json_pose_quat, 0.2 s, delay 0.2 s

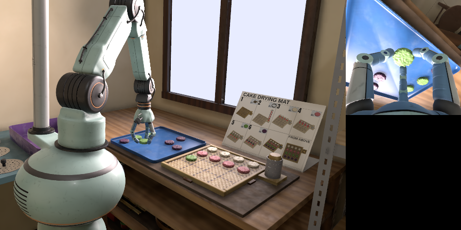R 364 169 872, 0 0 -100, -9 100 0, 46, tips 0 -31 146, 27 15 147, -27 15 147. Base. Camera -440 -858 1349, 67 70 -26, 73 -69 2
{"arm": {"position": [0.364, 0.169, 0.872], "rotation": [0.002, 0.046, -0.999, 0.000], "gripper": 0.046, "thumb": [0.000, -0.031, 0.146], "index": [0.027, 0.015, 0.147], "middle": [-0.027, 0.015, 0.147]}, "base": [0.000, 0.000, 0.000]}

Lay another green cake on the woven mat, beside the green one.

{"arm": {"position": [0.370, 0.146, 0.873], "gripper": 0.031, "thumb": [0.000, -0.022, 0.144], "index": [0.015, 0.009, 0.143], "middle": [-0.015, 0.009, 0.142]}}
